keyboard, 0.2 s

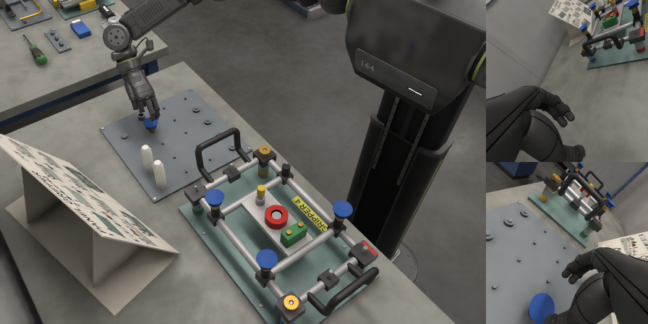R -243 857 921, 1 100 -1, 53 -1 -85, 51, tips 13 8 105, 20 71 105, 5 71 105, -8 34 56, -17 32 50. L 458 708 186, 0 100 0, 100 0 -9, 32, tips 12 -17 104, 20 -61 106, 5 -62 105, -8 -34 55, -18 -33 50. Base. Camera 943, 1 76 65, 100 -1 0

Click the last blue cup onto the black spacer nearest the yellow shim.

R> a1 f12 w1
